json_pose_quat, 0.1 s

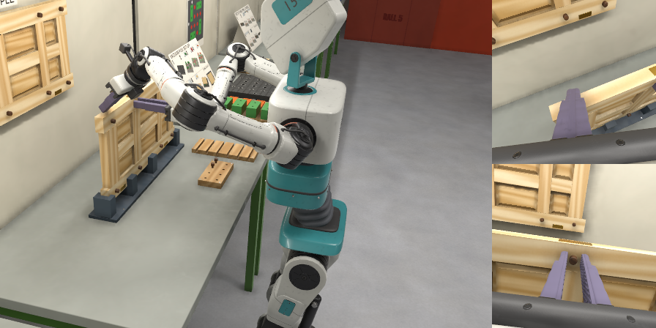R 613 -40 324, 100 -2 0, -2 -100 0, 23. L 644 144 367, 69 -19 -70, -27 -96 0, 0. Base. Camera -90 1496 939, 18 -88 -45, -97 -23 6
{"right": {"position": [0.613, -0.040, 0.324], "rotation": [0.006, 0.706, -0.007, 0.708], "gripper": 0.023}, "left": {"position": [0.644, 0.144, 0.367], "rotation": [0.053, 0.913, -0.124, 0.386], "gripper": 0.000}, "base": [0.000, 0.000, 0.000]}

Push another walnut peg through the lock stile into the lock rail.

{"right": {"position": [0.596, -0.041, 0.321], "rotation": [-0.001, 0.711, -0.011, 0.703], "gripper": 0.028}, "left": {"position": [0.645, 0.145, 0.361], "rotation": [0.051, 0.915, -0.124, 0.380]}}
